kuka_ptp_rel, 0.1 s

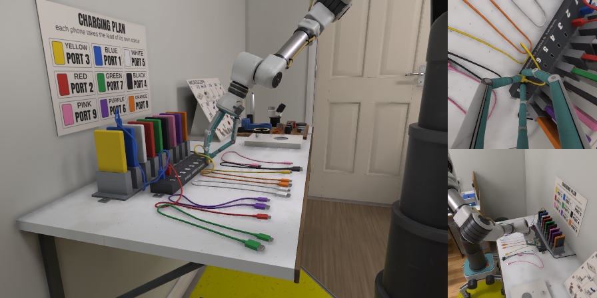R joints 50 60 -100 104 28 -35 72, 534 -266 41, 40 17 -90, 91 4 41, 15, tips 0 -7 201, 17 -6 202, -14 10 201. Torso joints 519. Base. Camera 214 562 286, 30 -92 -25, -95 -30 -2

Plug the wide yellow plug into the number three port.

GRIP(13.0)
SET_thumb({thumb_x 0.0, thumb_y 2.6, thumb_z -0.9})
SET_index({index_x -1.2, index_y 7.2, index_z 0.6})
SET_middle({middle_x 1.4, middle_y -1.6, middle_z -0.6})
